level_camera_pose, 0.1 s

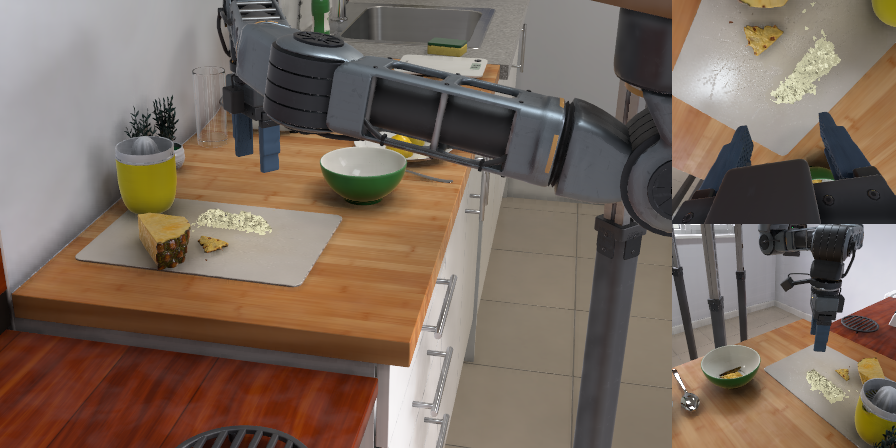R -125 517 1401, 0 100 0, -54 0 84, 73. Camera 648, 0 41 91, 100 0 0
R469629600500600500446500584073

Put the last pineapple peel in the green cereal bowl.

R460632593500600500446500584073
